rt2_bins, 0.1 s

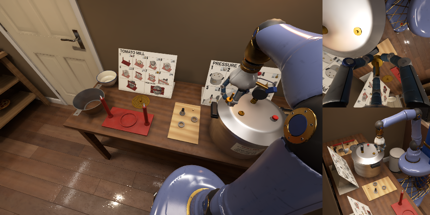R 440 -29 329, 0 1 -100, -41 91 1, 22, tips 0 -16 146, 17 10 146, -17 11 146. Base. Camera 14 168 734, 62 14 -78, 22 -98 0

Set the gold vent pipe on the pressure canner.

0 131 118 125 129 128 143 243 128 128 128 128 128 128 128 128 128 128 128 128
